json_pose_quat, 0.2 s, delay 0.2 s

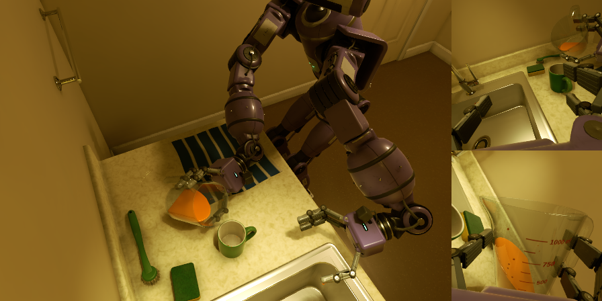R 755 428 162, 90 43 8, 25 -65 72, 117. L 554 664 173, 93 -20 -31, -21 -98 0, 128. Camera 857 833 932, -26 -56 -79, -91 42 0
{"right": {"position": [0.755, 0.428, 0.162], "rotation": [0.131, 0.547, 0.398, 0.725], "gripper": 0.117}, "left": {"position": [0.554, 0.664, 0.173], "rotation": [0.062, 0.803, -0.085, 0.586], "gripper": 0.128}}

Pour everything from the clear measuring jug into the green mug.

{"right": {"position": [0.753, 0.431, 0.159], "rotation": [0.172, 0.514, 0.430, 0.722], "gripper": 0.108}}
